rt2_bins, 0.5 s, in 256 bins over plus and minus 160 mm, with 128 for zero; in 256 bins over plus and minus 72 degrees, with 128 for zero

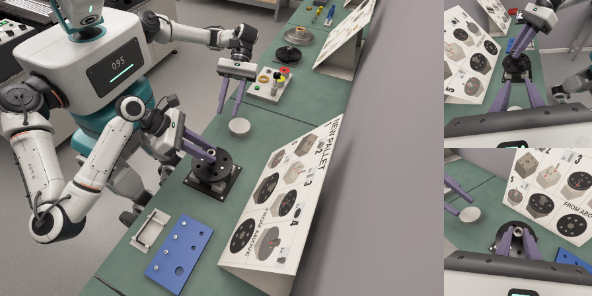R 479 -54 128, 63 32 -70, 45 -89 0, 27. L 451 110 148, 12 -78 -62, -99 -15 0, 40. Base. Camera 710 -409 695, -29 54 -79, 89 46 -1

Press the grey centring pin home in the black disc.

0 128 128 123 127 128 128 254 128 128 128 128 128 128 176 128 128 128
